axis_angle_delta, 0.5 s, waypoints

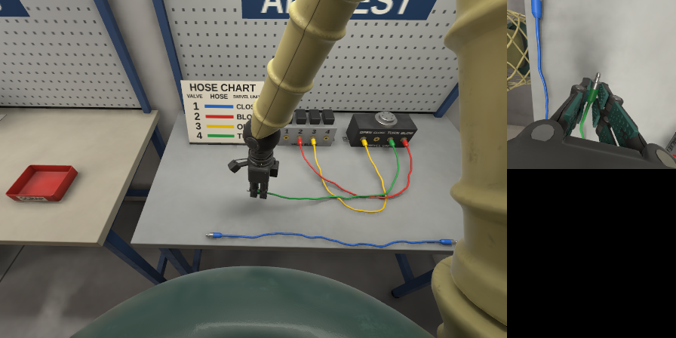R 530 -7 931, 0 1 -100, 99 -14 0, 15. Base. Camera 126 2 1523, 64 1 -77, 2 -100 0

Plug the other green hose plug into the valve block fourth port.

position: 3.2 -9.8 2.8; rotation: -0.01 0.01 -1.00 32.4; gripper: 0.7
base: 0.0 0.0 0.0
